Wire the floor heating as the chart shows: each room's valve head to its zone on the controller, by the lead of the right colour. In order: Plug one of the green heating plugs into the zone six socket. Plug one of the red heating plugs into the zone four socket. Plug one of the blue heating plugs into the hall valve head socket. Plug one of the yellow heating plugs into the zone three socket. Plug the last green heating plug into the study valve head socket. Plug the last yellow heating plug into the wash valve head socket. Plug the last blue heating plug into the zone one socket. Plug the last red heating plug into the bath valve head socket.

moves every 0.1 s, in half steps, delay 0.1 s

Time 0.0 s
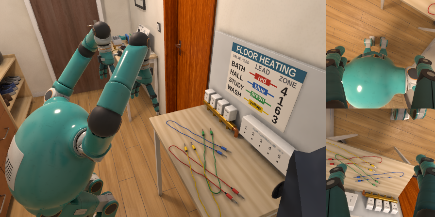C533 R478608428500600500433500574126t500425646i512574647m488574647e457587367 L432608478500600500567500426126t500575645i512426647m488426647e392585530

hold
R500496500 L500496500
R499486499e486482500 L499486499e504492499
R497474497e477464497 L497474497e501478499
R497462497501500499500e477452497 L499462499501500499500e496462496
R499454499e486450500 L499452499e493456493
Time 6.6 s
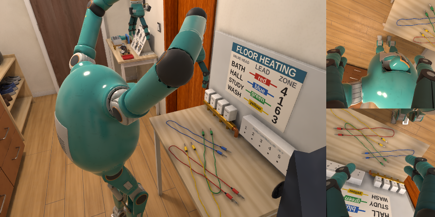C533 R527594441500600500428500569091t500444646i512552647m488552647e507550372 L465566528501600500564499423126t500575645i512426647m488426647e406539559

R482566493499492501500t500507500i500488500m500488500e521536479 L432500579e421516526
R480566492500492500500t500508500i500488500m500488500 L428498578e421522523
R483570492500492500500t500509500i500488500m500488500 L431504581e425524519
R484566493500492500500t500509500i500488500m500488500 L432498577e417510499
R484568493499492501500t500509500i500488500m500488500 L434500575e417500485
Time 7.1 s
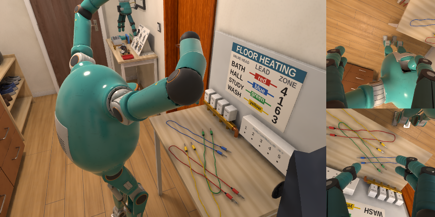C533 R522613439500600500423500563062t500455646i512534647m488534647e513560366 L446566550501600500564499423126t500575645i512426647m488426647e385545566

R486566494500492500500t500510500i500488500m500488500 L438502571e431500482
R490552496500494500500t500512500i500494500m500494500 L453500555e448498482
R493538496500496500500t500512500i500494500m500494500 L470502538e469500489
R496518499t500513500 L486498517e489498494
Rt500506499i500494499m500494499 Le497498497
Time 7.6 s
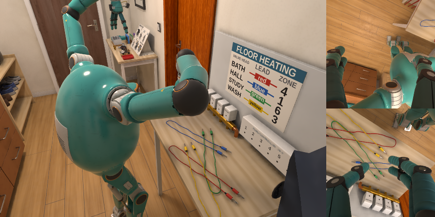C533 R519627438500600500419500559033t500471646i512521647m488521647e516567363 L433567565501600500564499423126t500575645i512426647m488426647e368545562

Rt500515494i500486495m500486495
Rt500503499i500498499m500498499
Rt500511497i500494498m500494498
R499500501501498501500t500497503i500507503m500507503
R494502506503496506500i500506502m500506502
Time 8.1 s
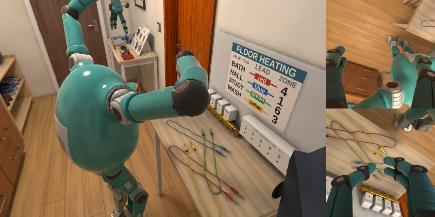C533 R519627438500600500419500559011t500485643i512513644m488513644e516567363 L433567565500600500564500423126t500575645i512426647m488426647e367545562

R487504510507494510500
R480504517511490514500
R475504523516486518500
R468502530520484523500
R463498537526484528500e503514494
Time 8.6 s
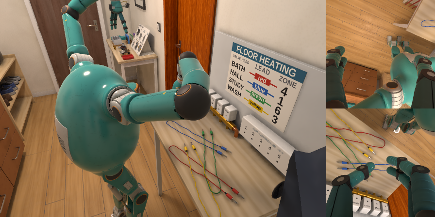C533 R514628443487599509415484550022t500480646i512519647m488519647e517570363 L433567565500600500564500423126t500575645i512426647m488426647e367545562

R461494543531482531500
R459486550537482531500
R459480555543482531500
R463468562551484531500e516536493
R470458567557490531500e518542493
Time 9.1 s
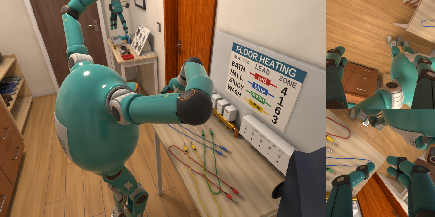C533 R502624456457583536419447524022t500480646i512519647m488519647e519573362 L433567565500600500564500423126t500575645i512426647m488426647e367544562

R482450569558494530500e520540497 L500500500
R495442574561500527500e520534503
R512440574562508525500e518538501
R531438573559518522500e518536504
R550448572555526518500e521534507
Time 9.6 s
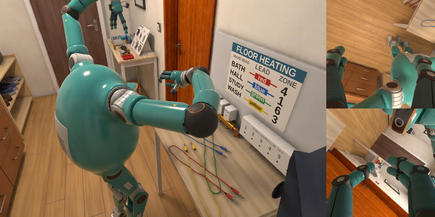C533 R500608477441538571435425486022t500480646i512519647m488519647e523583361 L433567565500600500564500423126t500575645i512426647m488426647e367545562

R565460568548534514500e521536510
R581476563540542511500e518536510
R591496559528546508500e520532514
R592512552514548503500e518520518
R584520541500550497500e513506516
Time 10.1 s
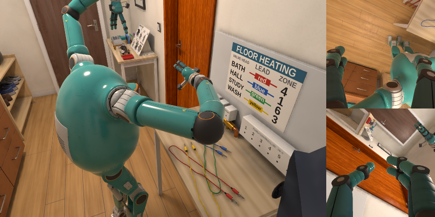C533 R523600496473502596436425484022t500480646i512519647m488519647e530593366 L433566565501600500564500423126t500575645i512426647m488426647e367545562

R572530529487548493500e511496514
R559530517476542490500
R551532508469538489500e507484513
R542536503465532487500e510486518
R533546498459526487500e514486523
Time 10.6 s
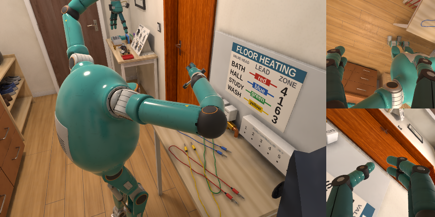C533 R539609501509521597430431521022t500480646i512519647m488519647e532591369 L433567565500600500564500423126t500575645i512426647m488426647e367545562

R521550493456518487500e516488530
R506556489450508487500
R490560482445498487500
R476554476443488489500
R463552469441480489500e517480540
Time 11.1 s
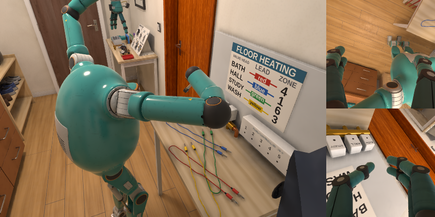C533 R542625497521560577426459552022t500480646i512519647m488519647e537588377 L433567565500600500564500423126t500575645i512426647m488426647e367545562

R456544462442472490500e514476540
R452536455443468495500e511476537
R452530449446466497500e509476537
R455518446450464496500e506476534
R459512448453464499500e507480533
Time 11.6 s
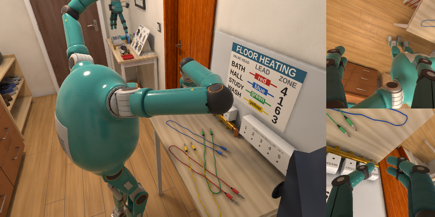C533 R529636484510590542410491542022t500480646i512519647m488519647e540582386 L433566565500600500564500423126t500575645i512426647m488426647e367545562

R463506449459466502500e504480527
R467500453465470502500e501480524
R472498458469472503500e501484521
R477494463473476501500e501486518
R484496470477482503500e501488516
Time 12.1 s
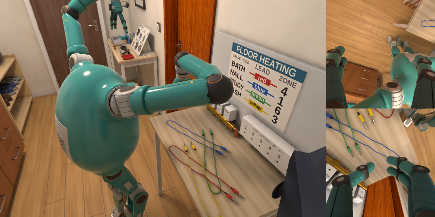C533 R520637470502599511401500514022t500480646i512519647m488519647e541577392 L433566565500600500564500423126t500575645i512426647m488426647e367545562

R489494480484486501500e500488511
R493496487490490501500
R496498493
hold
hold
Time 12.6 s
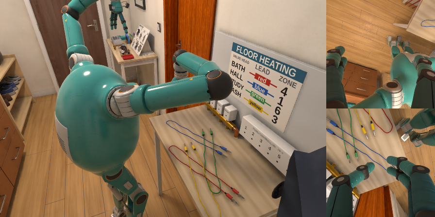C533 R517635466500600500400500505022t500480646i512519647m488519647e541575395 L433567565500600500564500423126t500575645i512426647m488426647e367545562

hold
R508514503
R520530506
R534550508
R545564511
R551570511500500500500
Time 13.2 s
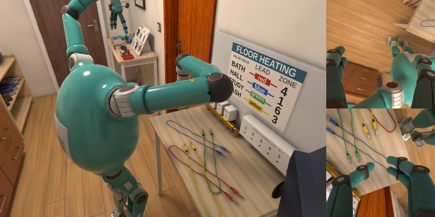C533 R521642467500600500400500505022t500480646i512519647m488519647e542578395 L433567565500600500564500423126t500575645i512426647m488426647e367545562

R552574510
R552576513e510532513
R554580514e511532517
R557578514e511536517
R559574511e509538517
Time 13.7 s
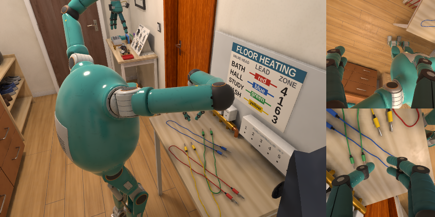C533 R536662470500600500400500505022t500480646i512519647m488519647e545587398 L433566565500600500564500423126t500575645i512426647m488426647e367545562

R557568514e507534518
R548564514
R535552510500498500500
R524532507
R511516503
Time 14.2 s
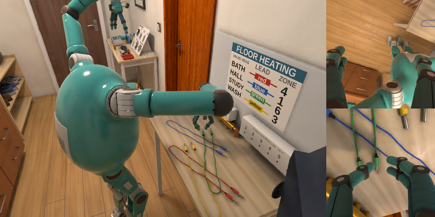C533 R549680474499600500400499504022t500480646i512519647m488519647e547597404 L433567565500600500564500423126t500575645i512426647m488426647e367545562

hold
hold
R500500500
R500504500t500497500i500503500m500503500
R497520503
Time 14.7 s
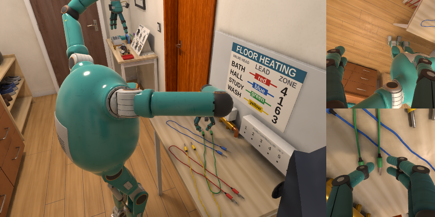C533 R551682474500600500400500504022t500480646i512519647m488519647e547598404 L433567565500600500564500423126t500575645i512426647m488426647e367545562

R493538504499502499500t500496500i500503500m500503500
R493544504t500498500i500502500m500502500
R496538501t500504500i500496500m500496500
R501526499t500505499i500497499m500497499
R507512499t500503500i500497500m500497500
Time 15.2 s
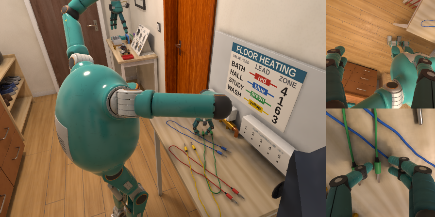C533 R550691475500600499400500505027t500477646i512522647m488522647e548603407 L433567565500600500564500423126t500575645i512426647m488426647e367545562

R506504500t500504499i500497499m500497499
Rt500508497i500493498m500493498
R503504500t500513495i500489497m500489497
hold
Rt500508497i500493498m500493498
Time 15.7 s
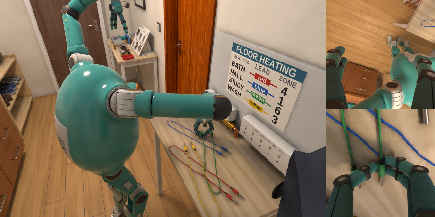C533 R551692475500600499400500505009t500488643i512514645m488514645e548604407 L433567565500600500564500423126t500575645i512426647m488426647e367545562

Rm500493498
hold
hold
Ri500494498
hold
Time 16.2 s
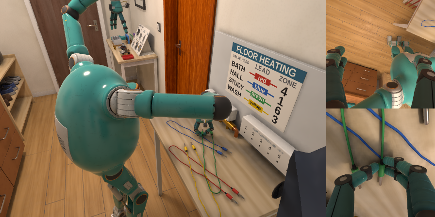C533 R551692475500600499400500505007t500489643i512512644m488514645e548604407 L433567565500600500564500423126t500575645i512426647m488426647e367545562

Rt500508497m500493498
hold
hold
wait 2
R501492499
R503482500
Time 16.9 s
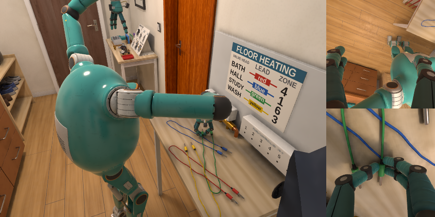C533 R551692475500600499400500505007t500489643i512512645m488514645e548604407 L433567565500600500564500423126t500575645i512426647m488426647e367545562

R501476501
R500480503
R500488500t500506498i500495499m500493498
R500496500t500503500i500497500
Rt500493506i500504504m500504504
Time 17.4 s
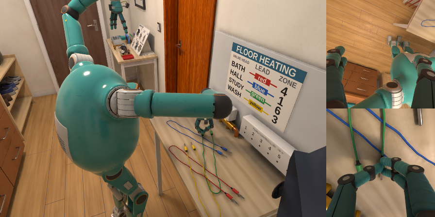C533 R551688475500600499400500505000t500496640i512507643m488507643e548601406 L433567565500600500564500423126t500575645i512426647m488426647e367545562

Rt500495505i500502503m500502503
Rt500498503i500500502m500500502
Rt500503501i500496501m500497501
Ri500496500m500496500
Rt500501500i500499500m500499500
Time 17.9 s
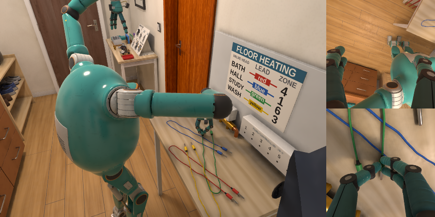C533 R551688475500600499400500505000t500493645i512507647m488508647e548601406 L433567565500600500564500423126t500575645i512426647m488426647e367545562

Rt500506497i500495498m500495498
Rt500511494i500491496m500492496
Rm500492496
R499500499t500500498i500500499m500501499
Rt500487501i500512500m500512501
R499500499t500480502i500519501m500518502
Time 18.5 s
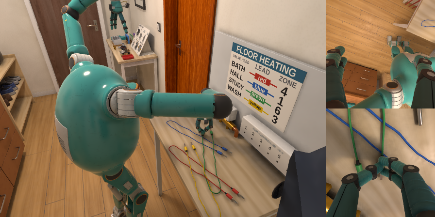C533 R551688475500600499400500505000t500497644i512504646m488505645e548601406 L433567565500600500564500423126t500575645i512426647m488426647e367545562

Rt500482502
hold
Rm500504500
R500500506497504500500t500502500i500499500m500498500
R501500521489508500500t500507499i500495499m500494499
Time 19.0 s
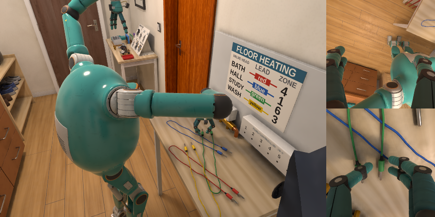C533 R551688475500600499400500505029t500476645i512522647m488522647e548601406 L433567565500600500564500423126t500575645i512426647m488426647e367545562

R500504534484510501500t500504500i500496500m500497500
R502514533486510503500t500503499i500497499m500497499
R500522517490506501500t500499500i500499500m500501500
R499516493m500501500e500500508
R497506475t500499501
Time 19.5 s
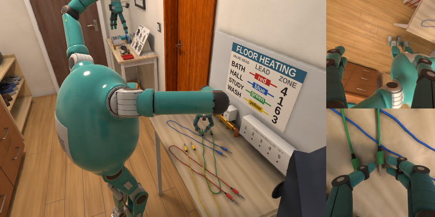C533 R551690481498599489401500512020t500481645i512518646m488518646e548605418 L433567565500600500564500423126t500575645i512426647m488426647e367545562

R497500472
R496502476
R499502487
hold
hold
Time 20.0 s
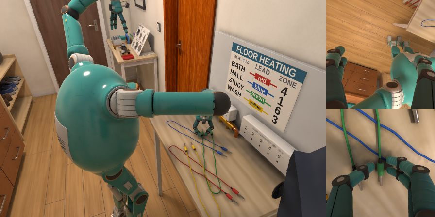C533 R550691475499599489401500512021t500480646i512518646m488519646e548603413 L433567565500600500564500423126t500575645i512426647m488426647e367545562

Rt500505500i500496500m500495500
hold
R501502499t500505500i500496500m500495500
Rt500505500i500496500m500495500
Rt500505500i500496500m500495500
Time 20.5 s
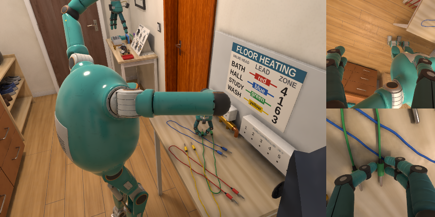C533 R550692475499599488401500512012t500485646i512514646m488514646e548603413 L433567565500600500564500423126t500575645i512426647m488426647e367545562

Rt500501500i500496500m500499500
Ri500496501m500501500
Ri500496500
Rt500502499i500499500m500499500
Rt500508497i500497498m500495498
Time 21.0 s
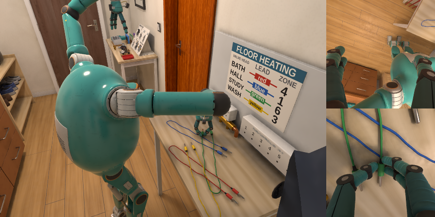C533 R550691475499599489401500512008t500486646i512510647m488514647e548603413 L433567565500600500564500423126t500575645i512426647m488426647e367545562

Ri500497498
Ri500496498m500494498
Rt500507497
Rt500508497i500495498m500493498
R500498500i500494498
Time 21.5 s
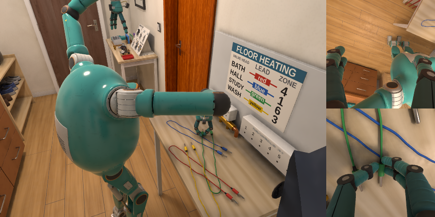C533 R550692475499599488401500512006t500488645i512510646m488513646e548603413 L433567565500600500564500423126t500575645i512426647m488426647e367545562

R500490500t500509496m500492497
R500482503
R500478503t500505498i500498499m500495498
R499482501
R500490500t500501500i500499500m500499500
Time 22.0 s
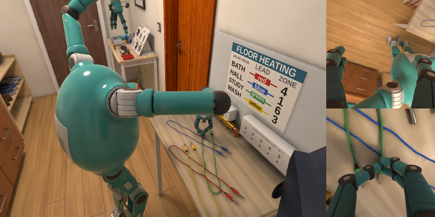C533 R550688475499599488401500512000t500494643i512506645m488509645e548602413 L433567565500600500564500423126t500575645i512426647m488426647e367545562

R500496500t500496503i500503502m500503502
Rt500500503i500498502m500499502
Rt500501502m500498501
Rm500496500
Rt500502499i500498499m500499500
